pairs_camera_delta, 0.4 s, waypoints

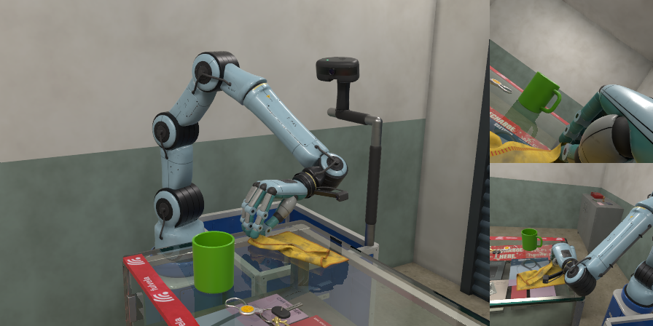R 26 155 1147, -52 83 -18, -61 -51 -60, 0, tips 18 47 149, 26 63 150, 5 59 150, -15 58 145, -32 60 130. Camera 1370, 0 -97 -25

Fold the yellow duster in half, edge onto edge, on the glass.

position x=-2 y=-2 z=+1 rotation rx=-0.1 ry=-2.1 rz=-0.4 grip=+1 thumb thumb_x=+2 thumb_y=+19 thumb_z=-7 index index_x=-1 index_y=-11 index_z=-4 middle middle_x=+0 middle_y=-6 middle_z=-3 ring ring_x=+0 ring_y=+0 ring_z=+0 little little_x=+0 little_y=+0 little_z=+0
